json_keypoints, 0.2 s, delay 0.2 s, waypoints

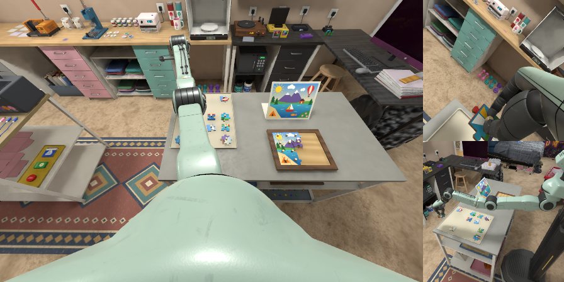R 922 169 182, 0 0 -100, 99 16 -1, 0, tips 19 42 148, 22 67 150, 8 54 76, -14 51 67. Base. Head 0 57. Camera 100 -17 710, 54 1 -84, 0 -100 -1
{"arm": {"points": [922.5, 169.4, 302.4, 912.1, 167.2, 182.4, 931.8, 170.5, 182.3], "thumb": [19.2, 41.9, 148.4], "index": [21.8, 67.0, 150.1], "middle": [7.9, 53.9, 76.3], "ring": [-13.7, 51.1, 67.3]}, "base": [0.0, 0.0, 0.000], "head": [0.000, 1.000]}

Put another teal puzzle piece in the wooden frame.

{"arm": {"points": [921.3, 169.7, 323.4, 911.9, 167.4, 203.3, 931.6, 170.8, 203.4], "thumb": [20.4, 53.7, 144.9], "index": [23.6, 54.9, 145.7], "middle": [7.9, 54.0, 76.3], "ring": [-13.7, 51.1, 67.2]}, "base": [0.3, 0.0, -0.001]}
